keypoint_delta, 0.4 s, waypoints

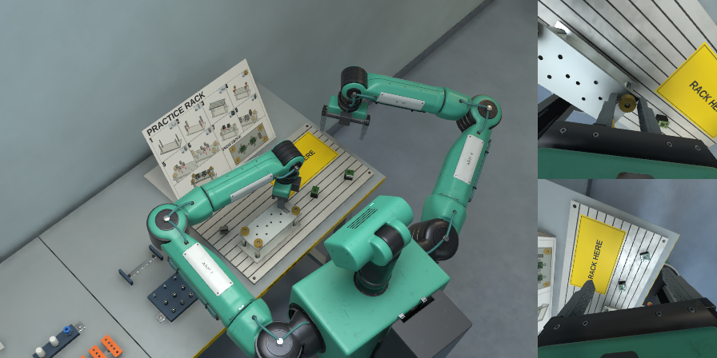R 284 1422 1173, -1 100 0, 97 1 -24, 110. L 107 1524 988, 0 100 0, 26 0 97, 34. Base. Camera 1616, 4 82 57, 100 -4 0

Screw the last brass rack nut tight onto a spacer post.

R500500500 L500500500487500468515500532 B500500500
